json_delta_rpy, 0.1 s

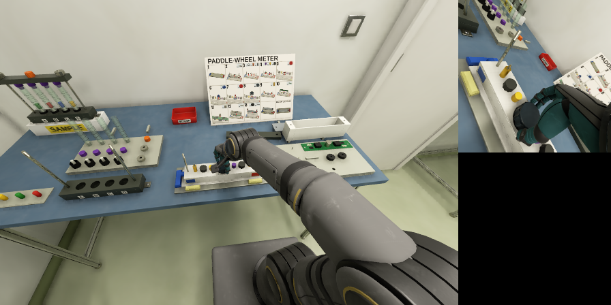R 391 126 67, 0 0 -100, 95 33 -1, 51, tips 12 7 104, 20 71 106, 5 70 105. Base. Head -7 47. Camera 18 149 529, 68 -8 -73, -12 -99 0

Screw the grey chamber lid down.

{"arm": {"position": {"x": 0.2, "y": 0.6, "z": -1.0}, "rotation": {"roll": 0.4, "pitch": 0.0, "yaw": 8.8}}}
